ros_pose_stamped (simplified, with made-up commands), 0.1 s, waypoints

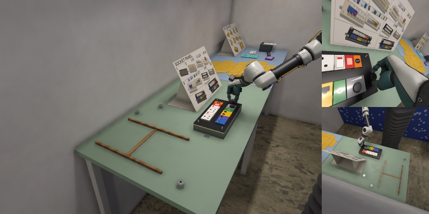R 248 -642 66, 0 0 -100, 25 -97 0, 6, tips 7 31 125, 23 60 126, 7 44 70, -10 40 63, -21 40 57. Base. Camera 667 354 599, -2 -87 -48, -100 5 -4
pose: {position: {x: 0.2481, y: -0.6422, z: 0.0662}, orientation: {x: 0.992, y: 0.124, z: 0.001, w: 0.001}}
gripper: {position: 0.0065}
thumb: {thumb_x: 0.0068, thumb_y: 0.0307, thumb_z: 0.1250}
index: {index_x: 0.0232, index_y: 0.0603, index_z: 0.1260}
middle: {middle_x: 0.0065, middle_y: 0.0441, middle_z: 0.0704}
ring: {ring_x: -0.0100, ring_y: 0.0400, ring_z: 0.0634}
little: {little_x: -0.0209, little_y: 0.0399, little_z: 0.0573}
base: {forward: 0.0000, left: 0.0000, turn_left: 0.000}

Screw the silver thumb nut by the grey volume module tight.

pose: {position: {x: 0.2486, y: -0.6415, z: 0.0669}, orientation: {x: 0.992, y: 0.123, z: -0.002, w: 0.002}}
gripper: {position: 0.0000}
thumb: {thumb_x: 0.0183, thumb_y: 0.0422, thumb_z: 0.1221}
index: {index_x: 0.0177, index_y: 0.0498, index_z: 0.1220}
ring: {ring_x: -0.0101, ring_y: 0.0400, ring_z: 0.0626}
little: {little_x: -0.0206, little_y: 0.0399, little_z: 0.0575}
